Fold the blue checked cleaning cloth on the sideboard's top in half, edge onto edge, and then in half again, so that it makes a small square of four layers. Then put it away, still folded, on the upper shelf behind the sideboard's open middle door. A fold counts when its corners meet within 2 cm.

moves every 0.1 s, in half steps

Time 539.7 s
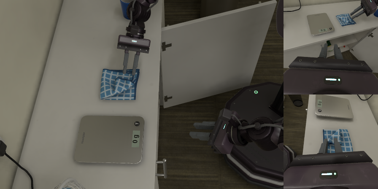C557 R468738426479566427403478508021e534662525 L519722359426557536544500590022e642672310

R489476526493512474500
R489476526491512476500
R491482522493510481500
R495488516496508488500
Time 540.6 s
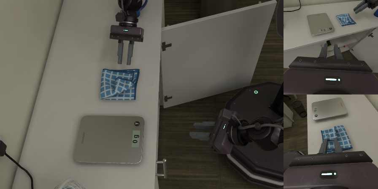C557 R465733432485564425402499519021e535661526 L519722359426557536544500590022e642672310

R494508487
R485518474501498498512
R478528467
R477532465500498500500
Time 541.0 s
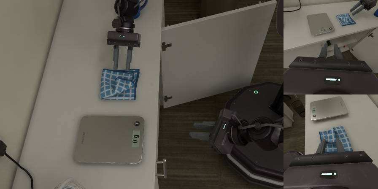C557 R461737427486565425402501518033e530664522 L519722359426557536544500590022e642672310

R485530474
R494524487
R498522492
R500522493
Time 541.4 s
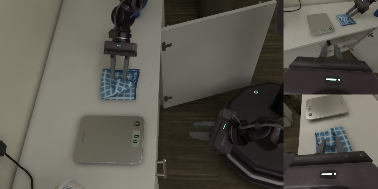C557 R459743423487564425402500518033e526667517 L519722359426557536544500590022e642672310

R500522496
R502520497
R501510498
R503502499
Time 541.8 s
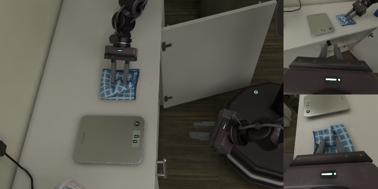C557 R458748422487565425402500518033e525669516 L519722359426557536544500590022e642672310

hold
R503498499500500500490
R502498501500500500490
R503498499500500500490
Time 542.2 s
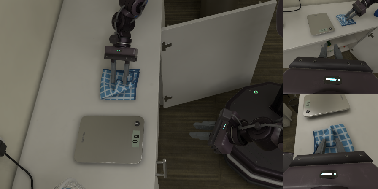C557 R458748422487564425402500518029e525669516 L519722359426557536544500590022e642672310

R503498499500500500490
R503496499500500500490
R502496501500500500490
R502498501500500500493
